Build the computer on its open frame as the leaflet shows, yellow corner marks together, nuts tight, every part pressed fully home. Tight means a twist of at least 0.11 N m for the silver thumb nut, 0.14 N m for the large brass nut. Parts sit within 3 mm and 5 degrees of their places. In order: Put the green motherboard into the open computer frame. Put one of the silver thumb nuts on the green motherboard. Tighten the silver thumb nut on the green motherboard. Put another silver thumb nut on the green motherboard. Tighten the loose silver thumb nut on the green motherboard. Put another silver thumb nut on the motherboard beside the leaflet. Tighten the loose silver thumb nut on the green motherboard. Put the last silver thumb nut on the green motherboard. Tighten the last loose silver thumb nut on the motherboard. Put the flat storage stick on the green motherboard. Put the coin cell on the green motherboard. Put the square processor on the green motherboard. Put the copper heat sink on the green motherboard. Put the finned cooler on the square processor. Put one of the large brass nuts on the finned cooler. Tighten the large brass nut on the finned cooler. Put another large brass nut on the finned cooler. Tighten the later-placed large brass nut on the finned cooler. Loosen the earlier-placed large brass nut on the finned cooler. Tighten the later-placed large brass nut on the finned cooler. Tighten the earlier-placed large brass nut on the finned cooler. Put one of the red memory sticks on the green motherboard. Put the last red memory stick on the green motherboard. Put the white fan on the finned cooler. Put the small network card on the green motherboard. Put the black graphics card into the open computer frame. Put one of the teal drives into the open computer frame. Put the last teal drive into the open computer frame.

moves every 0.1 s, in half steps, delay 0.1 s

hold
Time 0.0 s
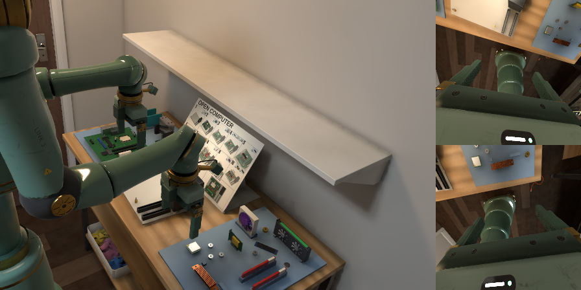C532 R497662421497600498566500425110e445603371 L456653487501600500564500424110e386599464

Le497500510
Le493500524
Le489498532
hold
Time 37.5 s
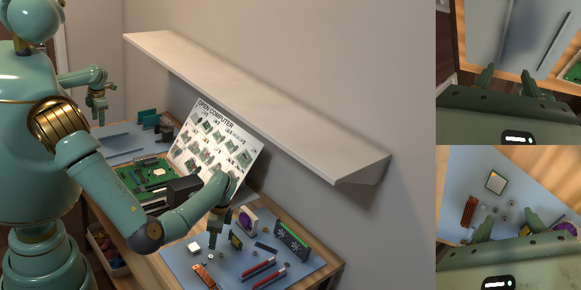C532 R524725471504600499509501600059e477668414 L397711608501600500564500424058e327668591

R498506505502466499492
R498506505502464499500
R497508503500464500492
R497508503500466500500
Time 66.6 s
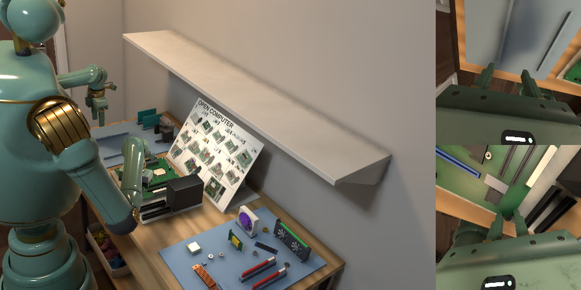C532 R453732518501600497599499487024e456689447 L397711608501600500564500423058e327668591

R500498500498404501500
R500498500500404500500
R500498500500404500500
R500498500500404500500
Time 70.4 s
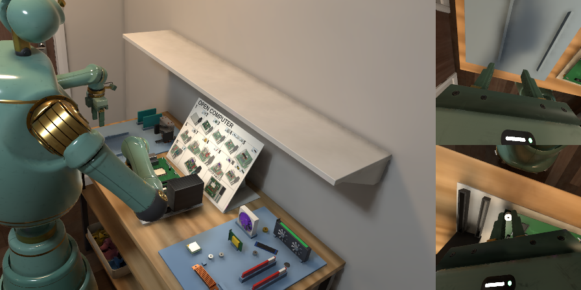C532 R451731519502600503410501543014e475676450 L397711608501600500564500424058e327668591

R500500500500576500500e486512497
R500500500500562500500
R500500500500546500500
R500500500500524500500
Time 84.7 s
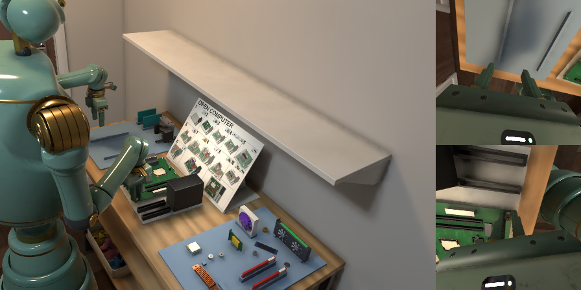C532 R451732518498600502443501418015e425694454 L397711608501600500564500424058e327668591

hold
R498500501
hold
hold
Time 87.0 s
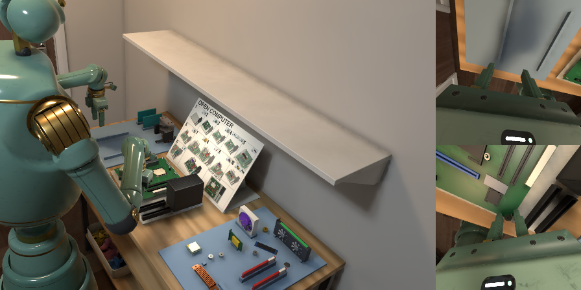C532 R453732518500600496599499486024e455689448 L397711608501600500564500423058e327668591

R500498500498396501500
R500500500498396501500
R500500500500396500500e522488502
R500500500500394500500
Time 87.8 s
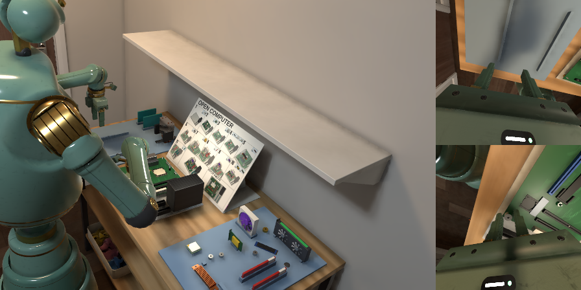C532 R453732520504600499510500599024e468681449 L397711608501600500564500424058e327668591

R500498500500396500500
R500498500500394500500
R500498500500394500500e514488503
R500498500500396500500
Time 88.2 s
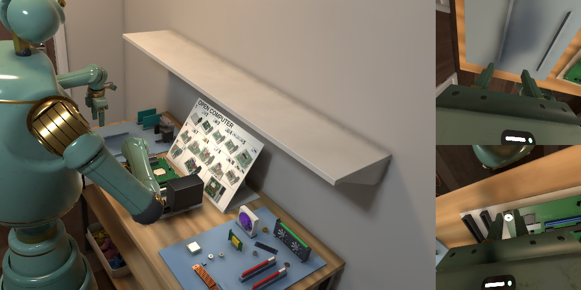C532 R452732520504600502436501576024e472678449 L397711608501600500564500423058e327668591

R499500498498396501500
R502500499497396499500
R500498500500396500500e510490503
R500498500500396500500
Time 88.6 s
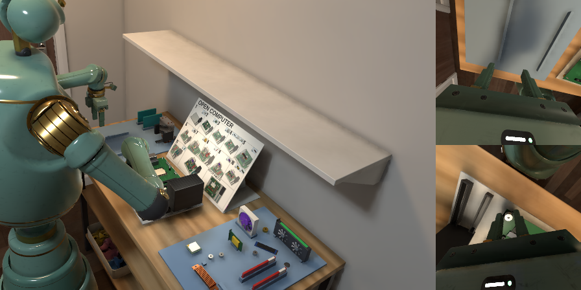C532 R451732519502600503400502507024e476675451 L397711608501600500564500424058e327668591

R500500500500398500500
R500500500498416501500
R500500500498442501500
R500498500500468500500
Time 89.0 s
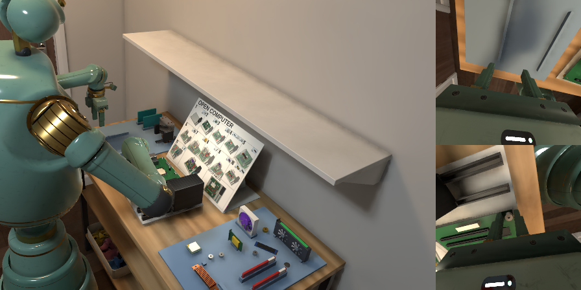C532 R451732519499600503418501442024e478673452 L397711608501600500564500424058e327668591

R500498500
hold
R498500501500502500476
hold
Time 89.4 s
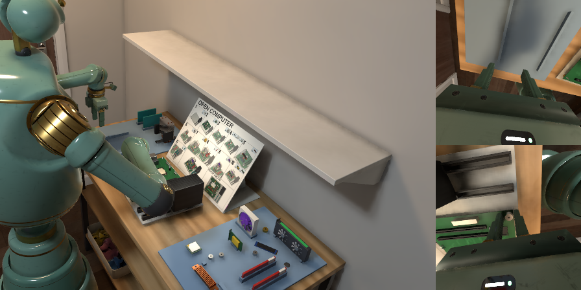C532 R451732519499600503424501435023e478672452 L397711608501600500564500424058e327668591

R502500499500500500500
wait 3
R502500499500504500500
R502500499500522500500e494508496
R502498499502546499500
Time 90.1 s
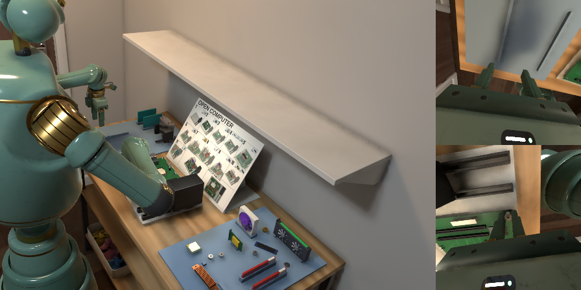C532 R451732518499600503423501436015e478673452 L397711608501600500564500424058e327668591

R502498499502574499500
R502498499502596499500
R502500499500604500500
R502500499500604500500e484514493
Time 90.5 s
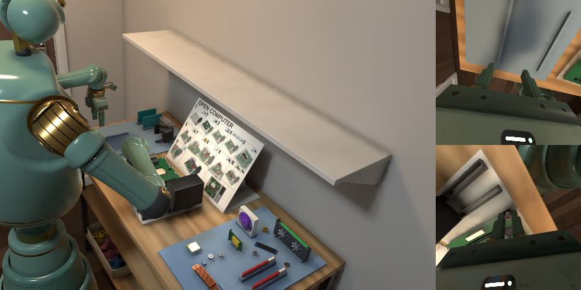C532 R451732519500600504401501483015e477675451 L397711608501600500564500424058e326668591

R501500497502604499500
R499500498502606499500
R499500498500606500500
R499500498500604500500e481514497
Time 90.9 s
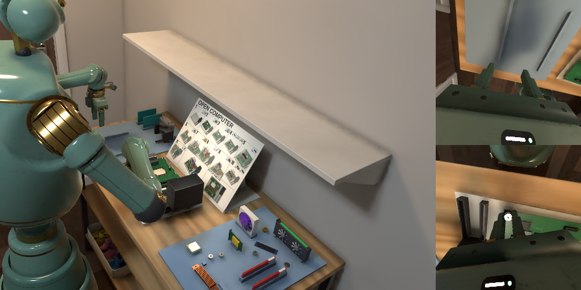C532 R451732520503600503419501559015e474677449 L397711609501600500564500424058e327668591

R499500498500604500500
R499500498500606500500
R499500498502606499500
R500500500502604499500e477518496
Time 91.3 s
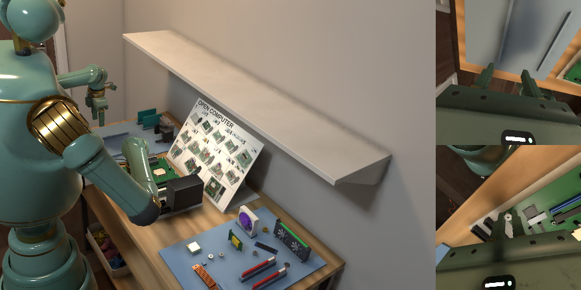C532 R452732520505600500487500599015e470680449 L397711608501600500564500423058e327668591

R498500501501604502500
R498500501503606501500
R500500500502606499500
R500500500500606500500e471516498
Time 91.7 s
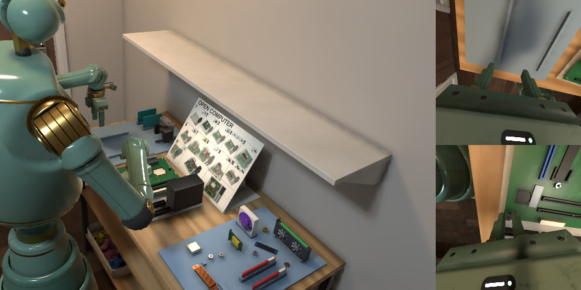C532 R453732519503600498562499579015e465683448 L397711608501600500564500423058e327668591

R500500500500604500500
R500500500502604499500
R501500502502606499500
R501502502502608499500e460520501
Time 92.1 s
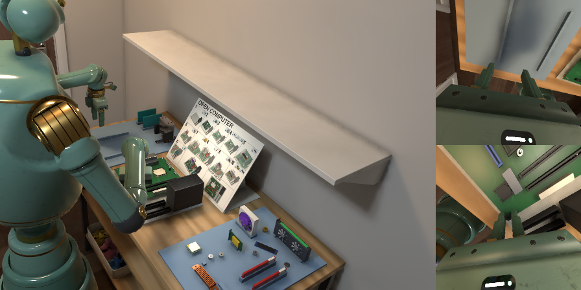C532 R453732518501600496599499511015e459687447 L397711608501600500564500424058e327668591

R500502500502606499500
R499502498501606502500
R499500498501606502500
R500500500500606500500
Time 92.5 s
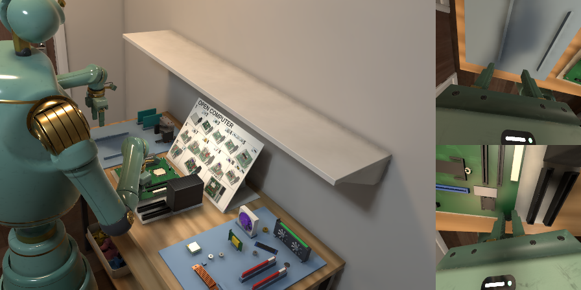C532 R453732518498600498576500435015e450691448 L397711608501600500564500424058e327668591

R500500500502604499500
R500500500502604499500
R498500501502604499500
R498500501502602499500
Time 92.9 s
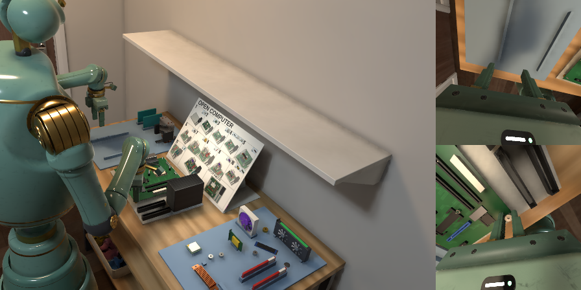C532 R452732518497600500507500400015e438694450 L397711608501600500564500423058e327668591

R498500501502584499500
R498498501500560500500
R498498501500532500500
hold
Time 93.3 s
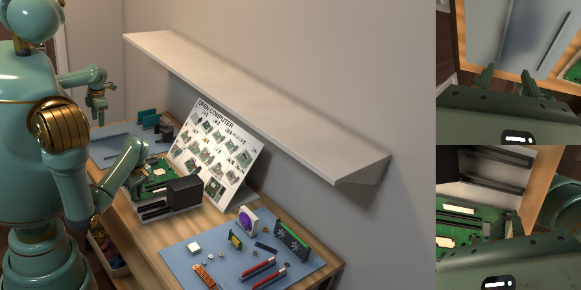C532 R451732518498600502446500416014e425694454 L397711608501600500564500424058e327668591

Re507500495
hold
hold
hold
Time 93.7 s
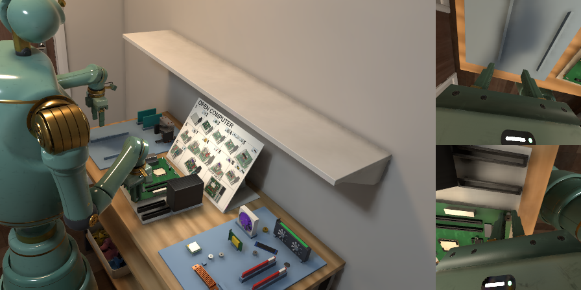C532 R451732518498600502443500418014e425694454 L397711608501600500564500423058e327668591

R500498500502500499515
R500498500502500499510
R500500500500500500500
hold
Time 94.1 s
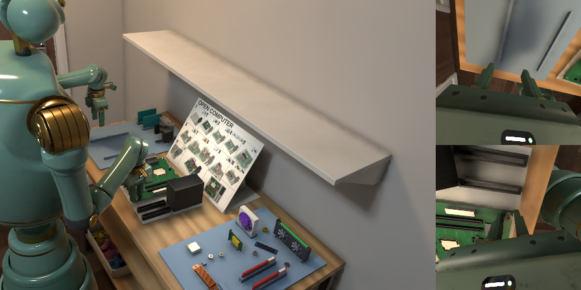C532 R451732518498600503443501418024e425694453 L397711608501600500564500424058e327668591

hold
R500498500
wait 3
Re509500496
Re524500490
